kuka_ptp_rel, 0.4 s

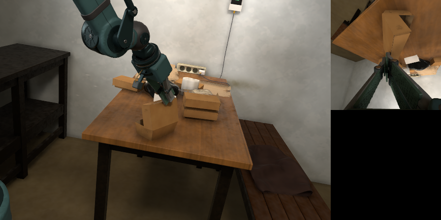R joints -11 4 141 0 47 -1, 716 133 163, 67 13 -73, -20 98 -1, 0. Torso joints 20. Camera 46 -620 504, 61 70 -37, 78 -61 14

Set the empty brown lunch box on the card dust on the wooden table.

PTP_REL {A1 -3.25, A2 4.02, A3 5.42, A4 -2.97, A5 0.02, A6 4.41}
GRIP(0.2)
